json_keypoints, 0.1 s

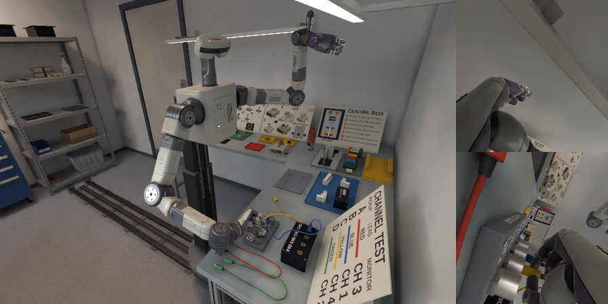R 475 -224 65, 76 57 -32, -59 81 4, 0, tips 16 36 105, 18 57 108, 6 45 63, -10 43 56, -22 42 51. L 505 246 723, 34 -93 -14, -92 -36 16, 96, tips 15 12 123, 21 -106 124, 4 -106 125, -13 -107 122, -28 -104 102. Base. Camera 763 -825 722, -55 72 -43, 81 58 -6
{"right": {"points": [383.8, -291.5, 103.8, 480.9, -231.8, 64.8, 469.0, -215.3, 65.7], "thumb": [15.9, 35.5, 105.2], "index": [18.5, 57.2, 107.5], "middle": [6.0, 44.6, 62.8], "ring": [-9.8, 43.4, 55.6], "little": [-21.9, 41.7, 50.6]}, "left": {"points": [464.8, 357.6, 739.0, 452.2, 225.1, 732.2, 558.8, 266.8, 713.3], "thumb": [15.0, 12.0, 123.1], "index": [21.1, -105.6, 124.2], "middle": [4.0, -106.2, 125.3], "ring": [-12.6, -106.9, 121.5], "little": [-28.2, -104.4, 102.2]}, "base": [0.0, 0.0, 0.000]}

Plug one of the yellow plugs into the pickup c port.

{"right": {"points": [385.0, -292.2, 93.9, 481.8, -232.6, 54.1, 470.1, -216.4, 55.0], "thumb": [21.1, 54.1, 94.2], "index": [22.9, 37.8, 94.6], "middle": [6.0, 44.4, 63.4], "ring": [-10.2, 43.4, 55.5], "little": [-21.5, 41.5, 51.0]}, "left": {"points": [468.2, 355.9, 738.2, 455.6, 223.4, 731.3, 562.2, 265.0, 712.2]}, "base": [-0.1, 0.0, 0.000]}
